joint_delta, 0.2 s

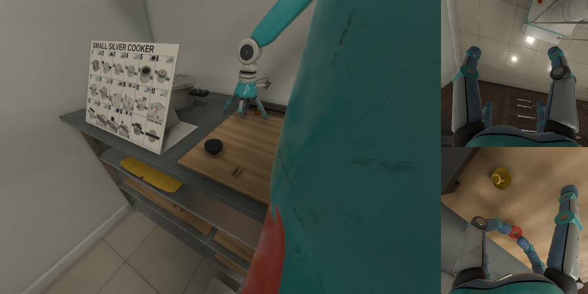R joints 57 96 -101 95 101 -43 -90, 313 -594 29, 0 0 -100, -9 100 0, 17, tips 0 -16 111, 88 0 115, 0 15 111, -85 0 117. L joints 63 82 -69 139 -96 79 -48, 301 297 158, 0 0 -100, -50 -87 0, 126, tips 0 73 123, 73 0 123, 0 -73 123, -73 0 123. Torso joints 503. Base. Head -60 38. Camera 119 -75 289, 39 -68 -62, -87 -50 0

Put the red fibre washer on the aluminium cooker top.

R506512505507503488496485t500502499i500500500m500497499r500500500 E501500
